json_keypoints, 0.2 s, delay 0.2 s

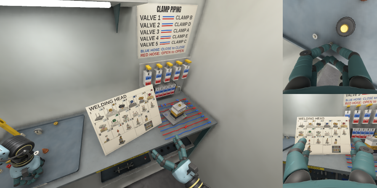R 356 -64 1012, 77 64 7, 64 -77 0, 112, tips 19 -66 131, 19 66 131, -19 66 131, -19 -66 131. L 174 548 881, -25 20 -95, 73 -61 -32, 2, tips 19 10 129, 19 -8 129, -19 -6 130, -19 5 131. Base. Camera 136 15 1481, 77 12 -62, 16 -99 0
{"right": {"points": [264.5, -140.6, 1003.5, 314.1, -13.3, 1011.5, 398.6, -114.3, 1011.5], "thumb": [18.6, -65.9, 131.1], "index": [18.6, 65.8, 131.2], "middle": [-18.6, 65.8, 131.2], "ring": [-18.6, -65.8, 131.2]}, "left": {"points": [203.6, 523.3, 994.9, 181.9, 541.0, 877.6, 165.8, 554.5, 884.8], "thumb": [18.6, 10.3, 129.4], "index": [18.6, -8.1, 128.9], "middle": [-18.6, -5.8, 130.5], "ring": [-18.6, 5.2, 130.5]}, "base": [0.0, 0.0, 0.000]}

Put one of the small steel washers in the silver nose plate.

{"right": {"points": [264.4, -140.6, 1003.5, 314.0, -13.3, 1011.6, 398.5, -114.3, 1011.5], "thumb": [18.6, -65.8, 131.2], "index": [18.6, 65.7, 131.2], "middle": [-18.6, 65.7, 131.2], "ring": [-18.6, -65.7, 131.2]}, "left": {"points": [206.0, 521.4, 991.8, 181.8, 541.8, 875.7, 167.4, 553.8, 882.5], "thumb": [18.6, 4.9, 127.4], "index": [18.6, 4.5, 122.2], "middle": [-18.6, 8.3, 123.0], "ring": [-18.6, -9.6, 123.2]}, "base": [-0.1, 0.1, 0.000]}
